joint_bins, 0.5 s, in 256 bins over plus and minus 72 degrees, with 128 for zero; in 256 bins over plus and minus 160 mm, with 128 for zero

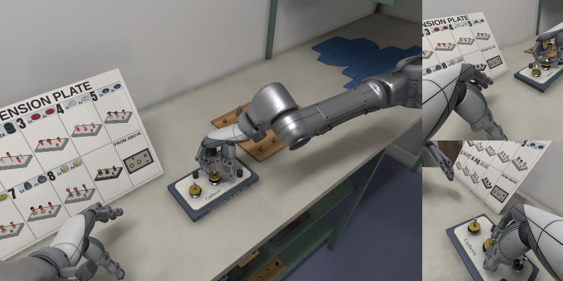R joints 47 68 -61 133 50 -49 63, 541 -143 52, -14 30 -94, 91 42 0, 9, tips 17 33 122, 18 68 124, 7 48 70, -11 45 62. L joints 62 74 -72 117 -107 26 -134, 532 127 78, -6 -45 -89, -91 40 -15, 104, tips 9 10 133, 25 -112 135, 6 -113 135, -11 -113 131. Torso joints 685. Base. Camera 189 160 601, 56 -47 -68, -67 -74 -4

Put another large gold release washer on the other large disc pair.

128 128 128 128 128 128 128 25 128 123 129 127 134 130 128 128 128 128 128 128 128 128 128 128 128 128 128 255 128 128 128 128 128 128 128 128 128 128 128 128 128 128 128 128
